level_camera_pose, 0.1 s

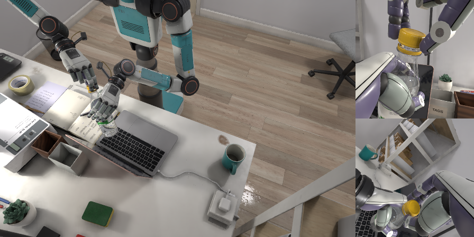R -300 615 550, 17 90 -39, 65 -40 -64, 27, tips 14 27 122, 26 68 124, 6 69 123, -8 30 72, -17 30 62. L -312 711 495, -64 57 -51, -25 47 85, 21, tips 16 -32 119, 21 -69 122, 4 -67 122, -12 -74 119, -28 -80 107. Camera 898, 2 83 55, 100 -2 0
R425654387517590461565460436027t500500500i500500500m500500500r500500500l500500500 L422678374436557449475547585021t500500500i500500500m500500500r500500500l500500500

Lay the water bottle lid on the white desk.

R425653387518590460587467464025t500501500i500499500m500499500l500500501 L422678373437558449475547585005t502476491i499508499m500501500r500502500l501503501
